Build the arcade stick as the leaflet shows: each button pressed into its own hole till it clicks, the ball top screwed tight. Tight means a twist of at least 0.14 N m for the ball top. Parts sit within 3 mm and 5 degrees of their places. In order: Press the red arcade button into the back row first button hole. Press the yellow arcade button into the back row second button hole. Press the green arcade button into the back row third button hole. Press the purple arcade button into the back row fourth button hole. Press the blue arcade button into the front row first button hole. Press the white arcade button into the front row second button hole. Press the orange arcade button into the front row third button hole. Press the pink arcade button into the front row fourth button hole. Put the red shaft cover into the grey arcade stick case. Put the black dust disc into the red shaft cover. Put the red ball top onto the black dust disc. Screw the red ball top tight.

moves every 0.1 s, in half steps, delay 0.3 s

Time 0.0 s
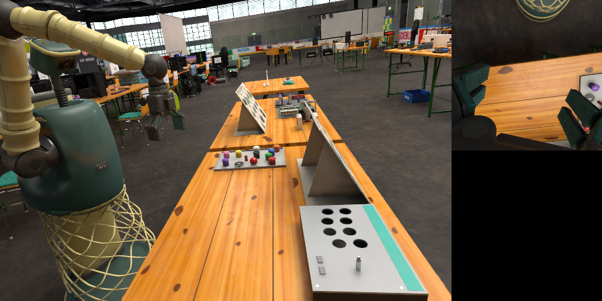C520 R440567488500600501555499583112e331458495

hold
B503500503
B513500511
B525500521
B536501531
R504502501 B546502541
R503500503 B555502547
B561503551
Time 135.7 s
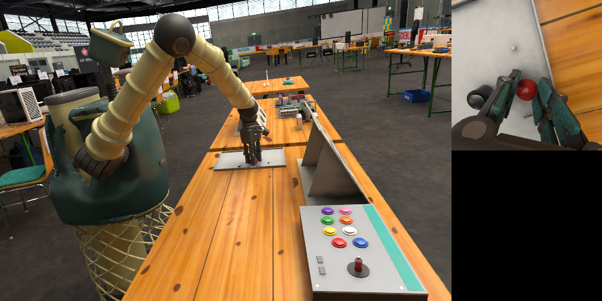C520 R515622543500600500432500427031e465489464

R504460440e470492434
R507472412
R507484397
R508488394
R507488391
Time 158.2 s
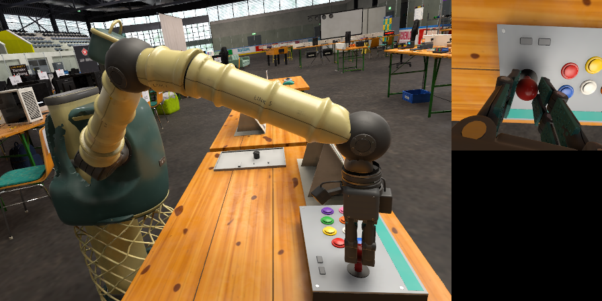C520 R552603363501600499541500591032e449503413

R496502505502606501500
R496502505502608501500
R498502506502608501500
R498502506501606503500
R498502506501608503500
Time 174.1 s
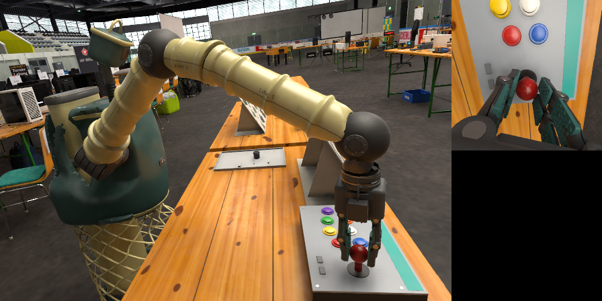C520 R552603363501600500584499445033e461500432

R500498500502516501490
R500498500502528501500
R499498502500522500500
hold
hold
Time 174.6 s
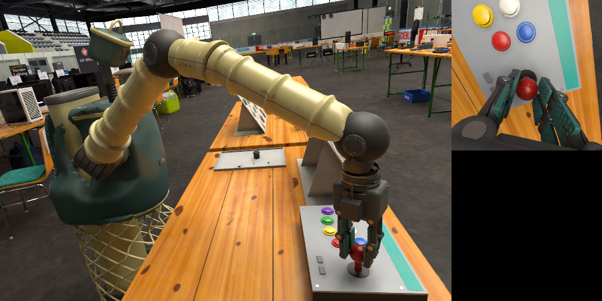C520 R552603363501600500570499429032e463501434

hold
hold
R500498500500504500529
hold
R499500502
hold
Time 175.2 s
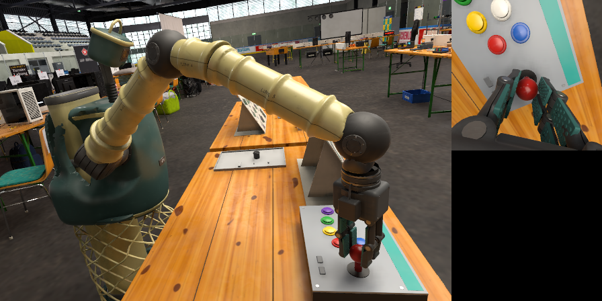C520 R552603363501600500564499423031e464501436

hold
hold
R500486500
R498464499e488488498
R497438501e483478501
R497416501e481474507
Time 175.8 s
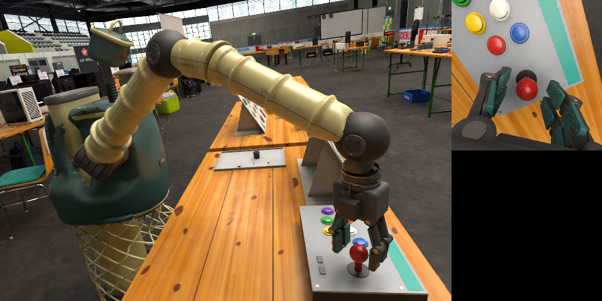C520 R552603363501600500562499422060e464501436

R499414502e482476509
R499428502e486482506
R499452502
R500480500
hold
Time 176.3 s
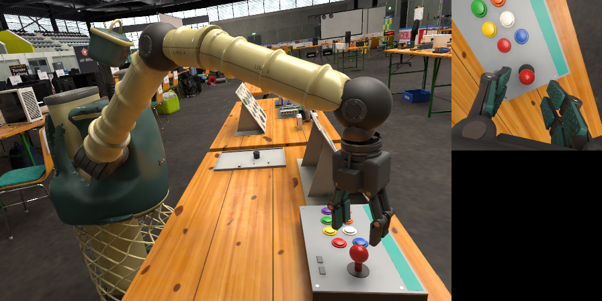C520 R551586363502600500562499422060e460496437

hold
hold
hold
R499498502
hold
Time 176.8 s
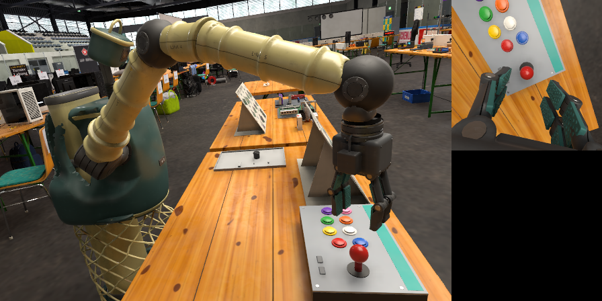C520 R551580363501600500562499422060e459494437

hold
hold
hold
hold
hold
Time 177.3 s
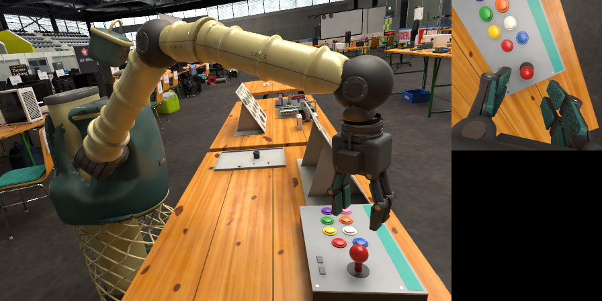C520 R551580363501600500562499422060e459494437

hold
hold
hold
hold
hold
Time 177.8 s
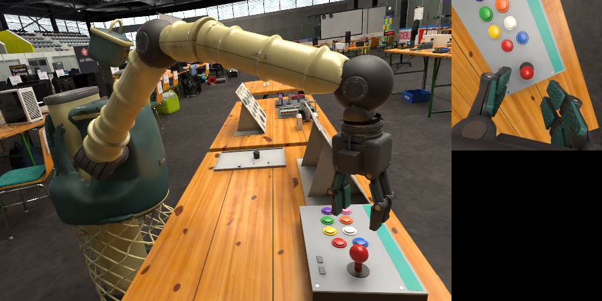C520 R551580363501600500562499422060e459494437

done
